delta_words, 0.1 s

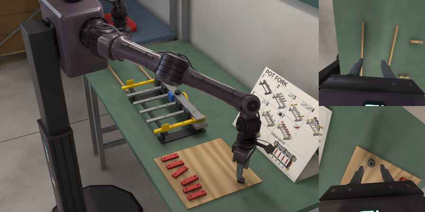R 282 1021 1110, -1 100 0, -53 0 -85, 49. L -228 935 1993, -1 100 0, 91 0 41, 54. Base. Camera 1084, -1 55 84, 100 3 0

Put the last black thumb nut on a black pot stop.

R down 14 near 1 tipaway 0 L right 0 B500500500
